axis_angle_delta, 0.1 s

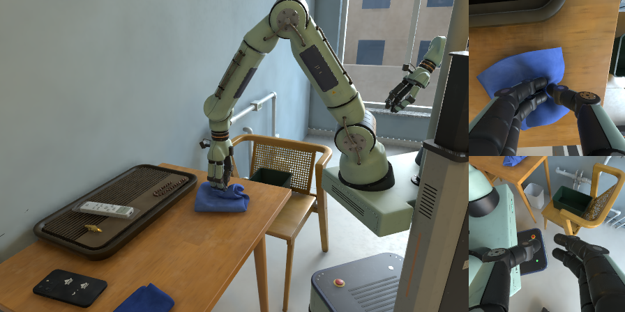R 325 -158 972, 7 60 -80, 96 -26 -11, 23, tips 0 -23 176, 15 22 178, -15 21 178. L 265 605 794, 0 1 -100, 70 -71 0, 0, tips 0 11 177, 15 -10 178, -15 -11 178. Camera -782 873 1384, 87 -26 -41, -30 -95 -4

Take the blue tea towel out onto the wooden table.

right position: 0.0 0.0 0.0; gripper: 2.3; thumb: 0.0 0.0 0.0; index: 0.0 0.1 0.0; middle: 0.0 0.0 0.0
left position: 0.0 0.0 0.0; thumb: 0.0 -0.2 -0.1; index: 0.0 0.2 -0.1; middle: 0.0 0.2 -0.1
